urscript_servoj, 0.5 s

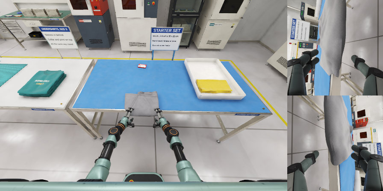R joints -2 -7 67 86 -17 -92, 569 -101 9, 86 34 -38, 40 -1 91, 83, tips 0 -51 146, 12 50 147, -12 49 147. L joints 0 -6 66 85 -20 -91, 573 96 9, 84 -38 -38, -41 1 -91, 83, tips 0 51 146, 12 -50 147, -12 -49 147. Torso joints 824. Base. Head 0 50. Camera 130 0 781, 64 0 -77, 0 -100 0
servoj([-0.0287, -0.1206, 1.1731, 1.4975, -0.3025, -1.6049]) # right
rq_move(87) # right
set_thumb([0.000, -0.051, 0.146]) # right
set_index([0.012, 0.050, 0.147]) # right
set_middle([-0.012, 0.049, 0.147]) # right
servoj([-0.0044, -0.1104, 1.1507, 1.4761, -0.3468, -1.5849]) # left
rq_move(87) # left
set_thumb([0.000, 0.051, 0.146]) # left
set_index([0.012, -0.050, 0.147]) # left
set_middle([-0.012, -0.049, 0.147]) # left
set_torso([0.824])
set_base([0.000, 0.000, 0.0000])
set_head([0.0013, 0.8743])

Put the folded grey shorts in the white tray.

servoj([-0.0078, -0.1208, 1.1490, 1.5055, -0.2961, -1.6110]) # right
rq_move(86) # right
set_middle([-0.012, 0.050, 0.147]) # right
servoj([0.0179, -0.1106, 1.1269, 1.4710, -0.3405, -1.5832]) # left
rq_move(85) # left
set_middle([-0.012, -0.050, 0.147]) # left
